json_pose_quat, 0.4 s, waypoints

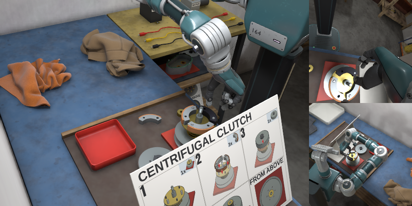R 420 76 176, 17 -12 -98, -79 58 -21, 28, tips 15 25 124, 24 69 125, 6 68 125, -10 40 66, -22 39 60. Base. Camera 1025 413 743, -54 -52 -66, -73 68 6
{"arm": {"position": [0.420, 0.076, 0.176], "rotation": [0.048, -0.451, 0.886, -0.092], "gripper": 0.028, "thumb": [0.015, 0.025, 0.124], "index": [0.024, 0.069, 0.125], "middle": [0.006, 0.068, 0.125], "ring": [-0.010, 0.040, 0.066], "little": [-0.022, 0.039, 0.060]}, "base": [0.000, 0.000, 0.000]}

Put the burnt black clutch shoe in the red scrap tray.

{"arm": {"position": [0.421, 0.077, 0.131], "rotation": [0.047, -0.448, 0.888, -0.093], "thumb": [0.015, 0.027, 0.124], "index": [0.024, 0.068, 0.125], "middle": [0.006, 0.067, 0.125], "little": [-0.021, 0.039, 0.060]}}
